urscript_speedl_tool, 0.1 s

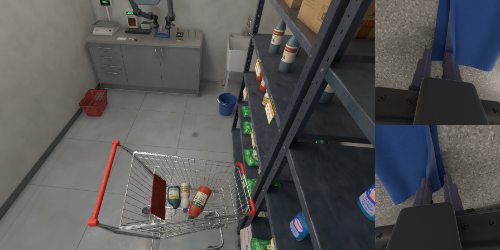R -270 1145 3273, 0 100 0, 23 0 97, 22. L -463 1144 3323, 0 100 0, -24 0 -97, 22. Base. Camera 2093, 1 68 74, 100 -1 0

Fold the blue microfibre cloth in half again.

speedl(in_tool([-0.002, 0.008, -0.079, -0.02, 0.01, 0.17]), a=5) # right
rq_move(196) # right
speedl(in_tool([-0.017, 0.000, -0.085, 0.00, 0.00, 0.00]), a=5) # left
rq_move(196) # left
set_base([0.000, 0.000, 0.00])
